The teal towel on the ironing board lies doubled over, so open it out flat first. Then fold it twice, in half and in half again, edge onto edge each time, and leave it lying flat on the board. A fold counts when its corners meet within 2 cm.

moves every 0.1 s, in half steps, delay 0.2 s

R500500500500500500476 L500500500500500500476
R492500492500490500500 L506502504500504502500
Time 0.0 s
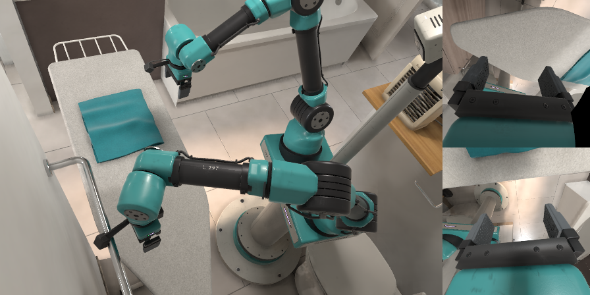C556 R505725454501600500450500586094 L492711319500600500449500586094

R478500482500474500500 L514506512500508502500
R466502470500460500500 L524510518500514504500
R458504462500450500500 L530514524502518504500
R452504456500444500500 L534514524502520506500
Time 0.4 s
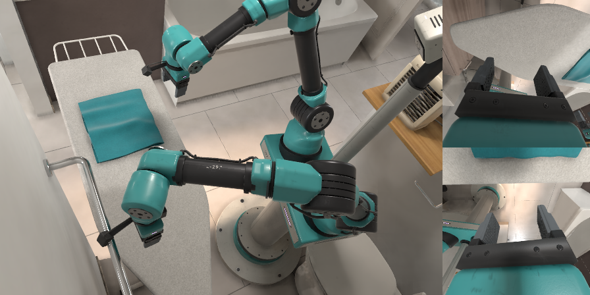C556 R502725452501600500439500579070 L494712321498600500453499588071

R450504456500440500500 L532516526500520506500
R452506458500440502500 L534514526500520506500
R452510458500442502500 L534514526500520504500
R452510456500442500500 L534514526500520506500
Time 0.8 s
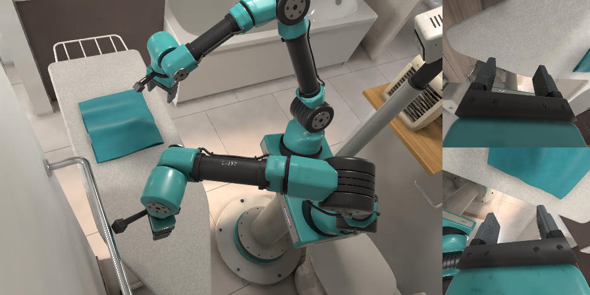C556 R492726442501600500411501546070 L501715326494600501467497594070

R450512456500442500500 L532516526500520506500
R452510458500442502500 L534516524500518506500
R452514458500442502500 L534514526500518506500
R452514458500442500500 L534514526500520506500
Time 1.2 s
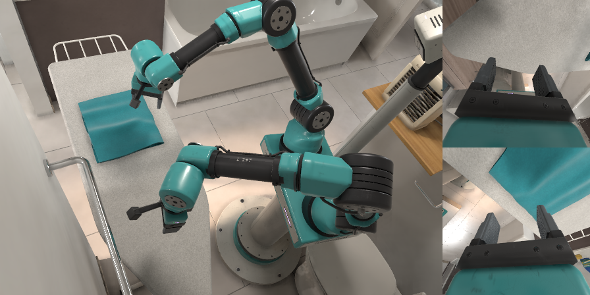C556 R481728433501600500400501504070 L508718332490599502481496598070

R450516456500442500500 L532514526500520504500
R452518456500442502500 L534516526500520504500
R452522458500442502500 L534514526498520506500
R452528458500442500500 L534514526498520506500
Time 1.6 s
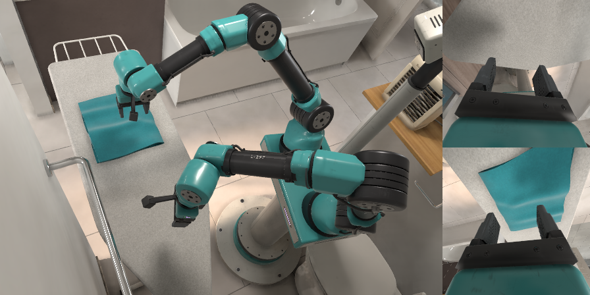C556 R470731424501600500408501461070 L515722338486599503496496600070

R452538456500442500500 L534516526498520506500
R450548456500442502500 L534516524498518506500
R452552458500442502500 L532514526498518506500
R456552462500448502500 L530512524498518506500
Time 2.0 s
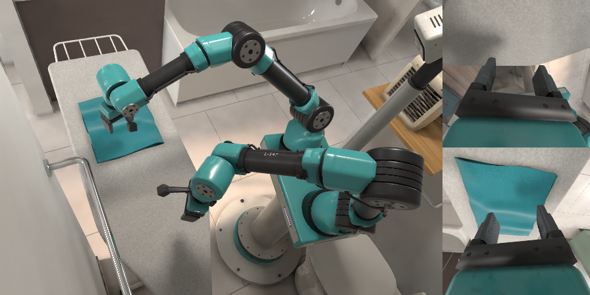C556 R460738414501600500434501425070 L523725343482598504512498599070

R462544468500456502500 L526510520498516504500
R476530480500472500500 L516508512500510502500
R490514492500488500500
R498502498
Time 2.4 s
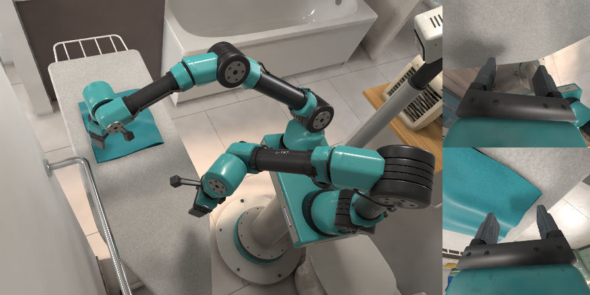C556 R451748407500600500465500406070 L529728348479598505524501597070

R500498500 L500500500
hold
hold
R500504500
R500524496
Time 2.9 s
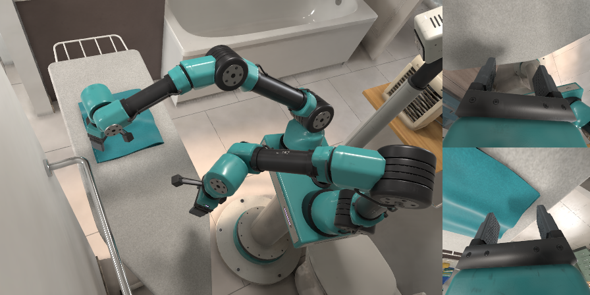C556 R450749406500600500467500405070 L529728348479598505524500597070

R502548492
R502562492
R502564494500502500500
R500552498
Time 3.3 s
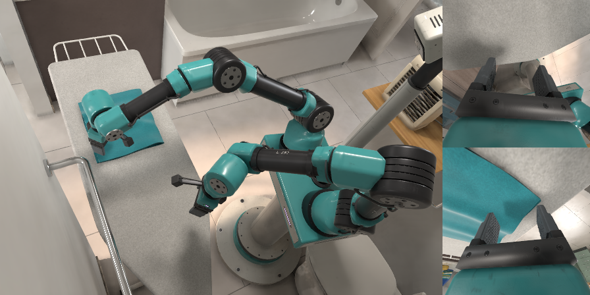C556 R451756405500600500467500406070 L529728348479598505524500597070

R500536498
R500518498
R500506500
hold
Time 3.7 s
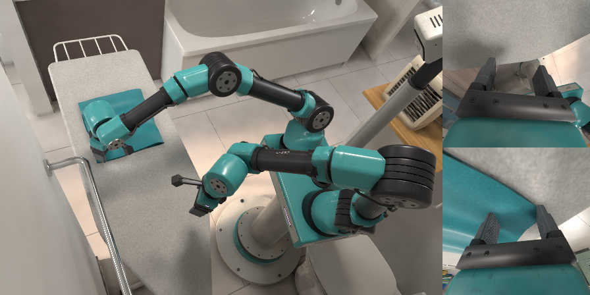C556 R451766404500600500466500406070 L529728348479598505524500597070

hold
R500502500498500500490
R500502500498500500490
R500502500500500500490
R500502498500500500490
R500502498500500500490
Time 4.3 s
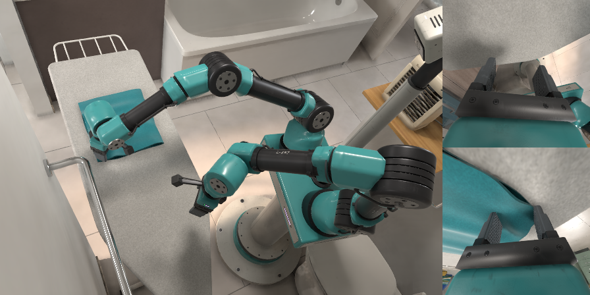C556 R451766405500600500466500406061 L529728348479598505524500597070

R500502498500500500490
hold
R500502500498500500490
R500502500498500500490
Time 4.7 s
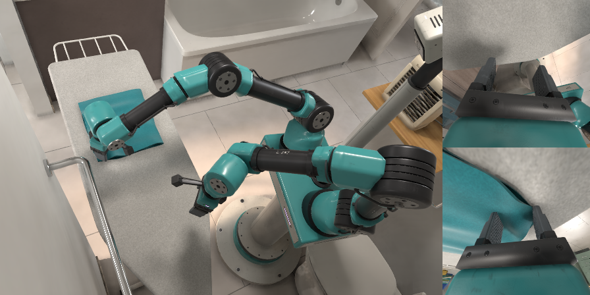C556 R451766405500600501466501406053 L529728348479598505524500597070

R500502500500498500490
R500502498500498500490
R500502498500500500490
R500502498500500500490
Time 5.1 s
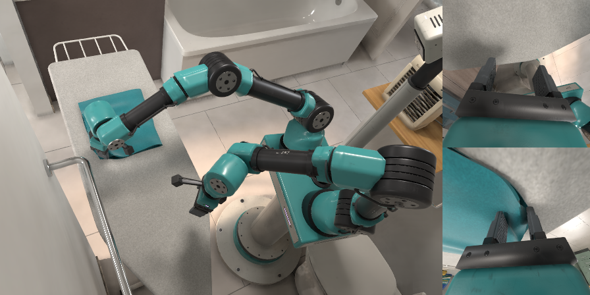C556 R451766405500600500467500406034 L529728348479598505524500597070

R500502498498500500490
R500502498498500500490
R500502500500500500491
R500502500500500500494
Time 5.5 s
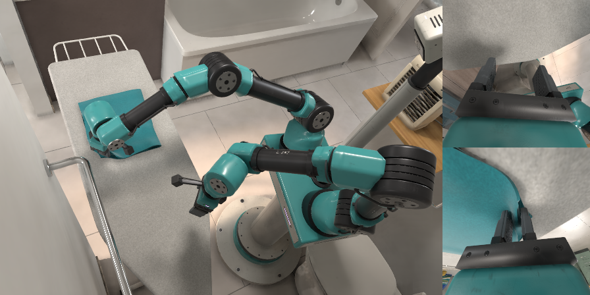C556 R451766405500600500467500406015 L529728348479598505524500597070

R500504498500500500495
hold
hold
R500502500
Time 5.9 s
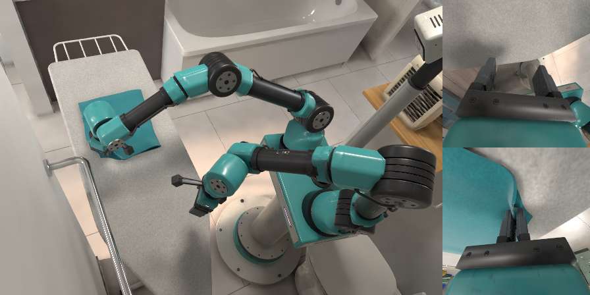C556 R451766404500600500467500406006 L529728348479598505524500597070

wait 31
R506476508 L494502504
R514448520 L488504510
R524426538500502500500 L480504518
R532420550500504500500 L470506524
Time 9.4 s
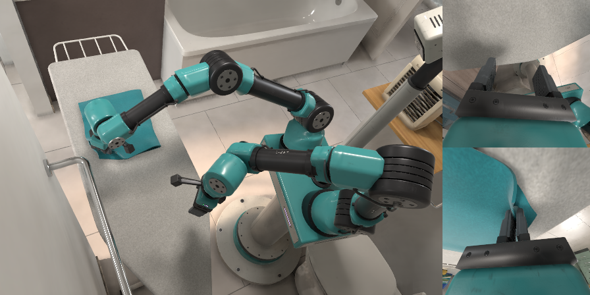C556 R452763406500600500467500406006 L528728349479598505524500597070

R536422564500510500500 L462508528
R540432570500516500500 L456508532
R542442578500522500500 L452506538
R544450584500526498500 L448506540500502502500
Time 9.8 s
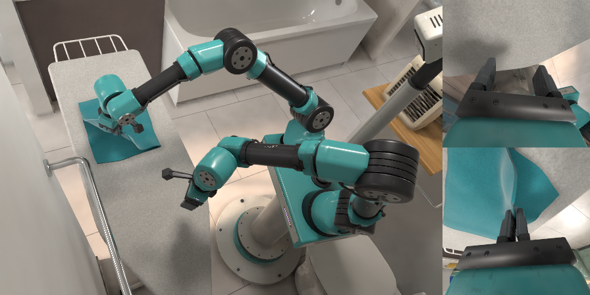C556 R459746417500600500462500408006 L521730354479598505524500597070

R546462590500528498500 L440508544
R548476590500530500500 L434510550
R548490590500532500500 L426512558
R546496590500532498500 L418514562500502500500
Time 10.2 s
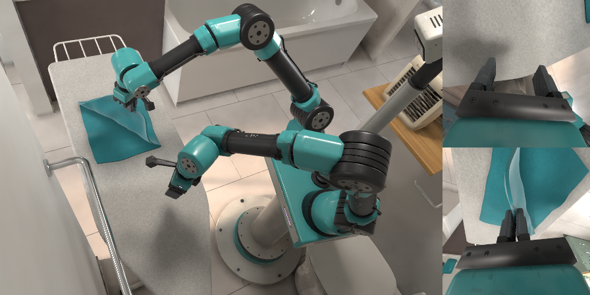C556 R468737436500600500445500417006 L509731363478597505525500597070

R544502584500532498500 L414518564
R540504576500530500500 L416520564
R536504568500528500500 L416522564
R530504560500524500500 L416522564500502502500
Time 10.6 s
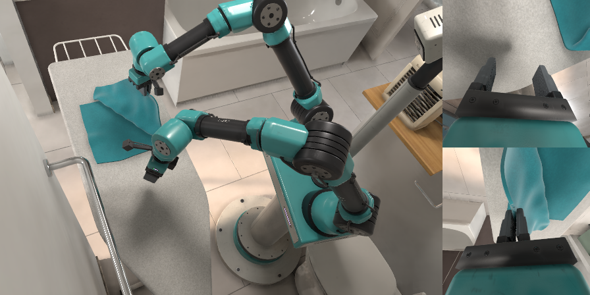C556 R478736455500600500426500432006 L492734377479598505526500597070

R526506550500522500500 L418526562
R522508542500520498500 L418528562
R520512534500516498500 L418534562
R516514528500514500500 L422534558
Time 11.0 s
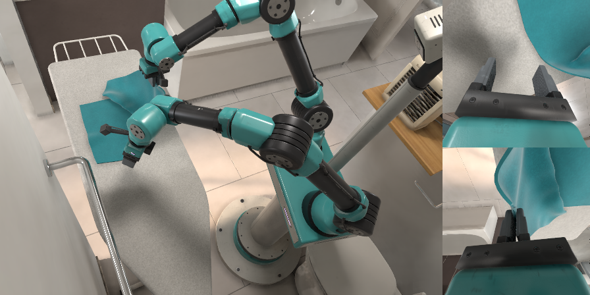C556 R485737467499600500415499447006 L473739391479598506527500596070

R512514520502512500500 L432534550500502500500
R508510512502508500500 L446528540
R504506506500504500500 L470516524
hold
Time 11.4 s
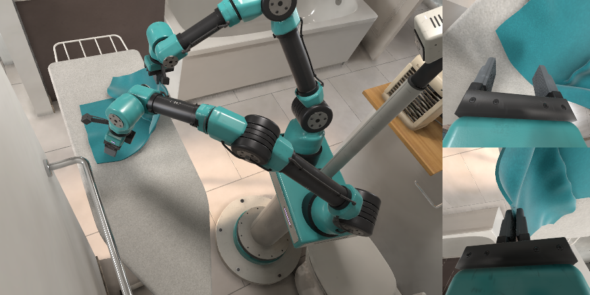C556 R488740472500600500411500455006 L458746403479598506528500596070

L498498500502500502500
hold
hold
hold
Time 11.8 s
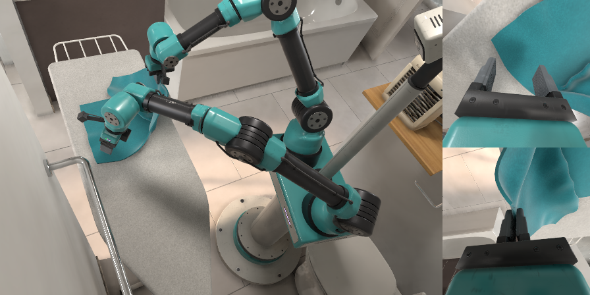C556 R488741473500600500410500456006 L455747405479597506528500596070

hold
hold
R500500500500502500500
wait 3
L482520504500510504500
L464542506502518508500
L462566506504518508500
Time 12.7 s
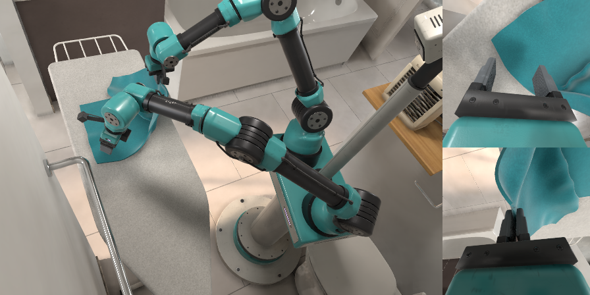C556 R488740473500600500410500456006 L455748405478597507529500596070

L470572504504514508500
L484564502502510506500
L494542500
L498520500
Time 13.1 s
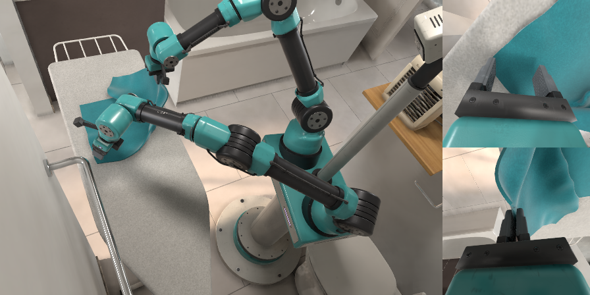C556 R488741473500600500410500456006 L448762406474596512540500592070

L500514500
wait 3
L500514500500500500490
L500514500500500500490
L500514500498500500490
L500514500498500500490
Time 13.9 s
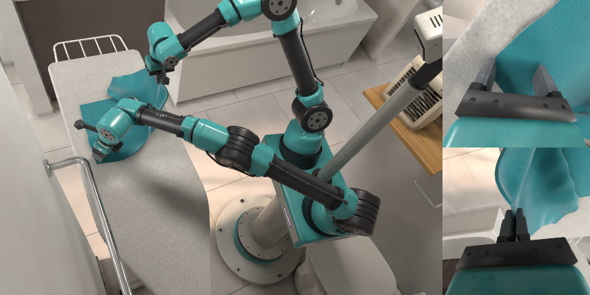C556 R488740473500600500410500456006 L447764406473596513541500591070

L500514500500500500490
L498514498500498500490
L498514498500498500490
L500514498498500500490
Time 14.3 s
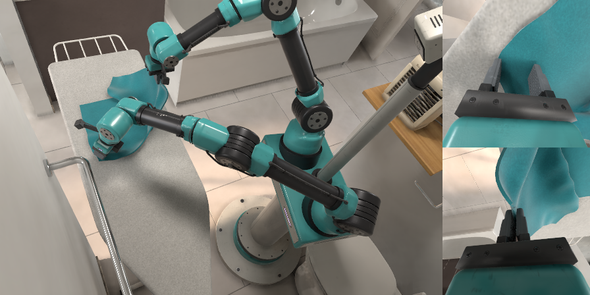C556 R488740473500600500410500456006 L448764406473596512541500591052

L500514498498500500490
L500514500500500500490
L500514498500500500490
L500514498500500500490
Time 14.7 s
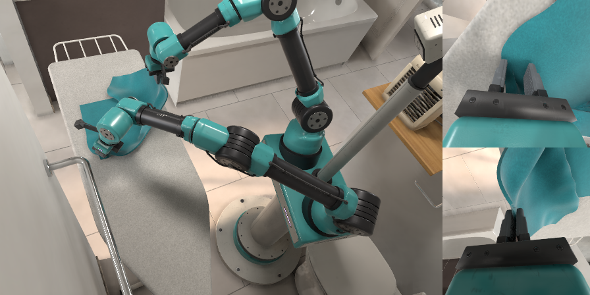C556 R488740473500600500410500456006 L447764406473596512541500591034

L500514498498500500490
L500514498498500500492
L500514498500500500492
L498514498500500498495
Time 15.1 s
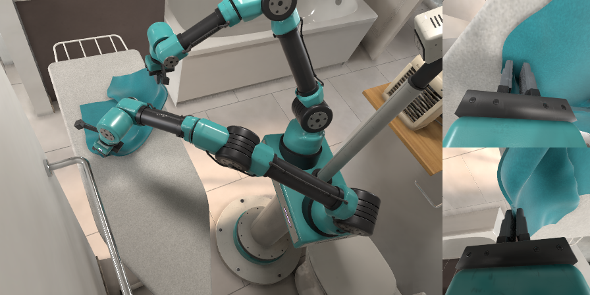C556 R488740473500600500410500456006 L447764406473595512541500591016

hold
hold
hold
hold
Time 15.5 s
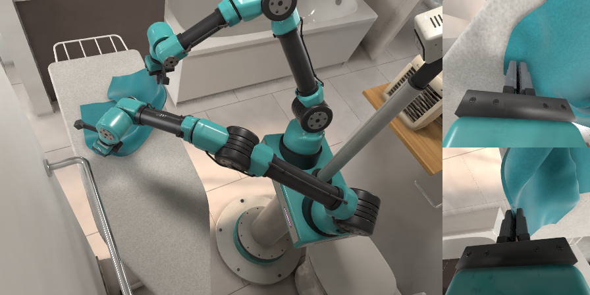C556 R488740473500600500410500456006 L447764406474596512541500591005

L500514500500500502490
hold
hold
hold
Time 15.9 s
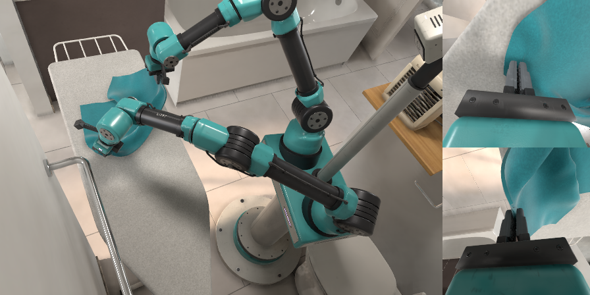C556 R488740473500600500410500456006 L447764406473595512541500591004

R498494502 L504500500502490500500
R498488504 L508486500504480500500
R498482506 L512470500506472500500
R496480506 L514456500508466500500
